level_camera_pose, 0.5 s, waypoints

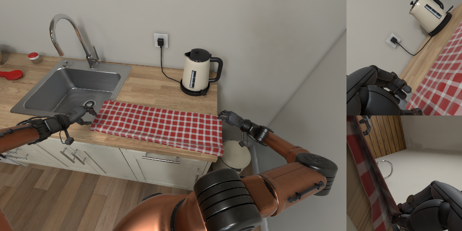R 240 674 513, -62 50 60, -57 -81 9, 0, tips 12 35 105, 19 40 105, 3 38 106, -11 38 102. L -368 589 441, 20 90 38, -44 43 -79, 26, tips 13 -20 104, 17 -59 105, 3 -59 105, -10 -59 102. Head -36 52. Camera 688, 0 79 61, 100 0 0
R560669378438550560443419509000t500500500i500500500m500500500r500500500 L408647360520590538456543421026t500500500i500500500m500500500r500500500 E500500

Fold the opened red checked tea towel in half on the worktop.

R562668375438550561443418508000t507539473i495476485m502487492r500502500 L408647360520590538457543421026i500499500m500499500
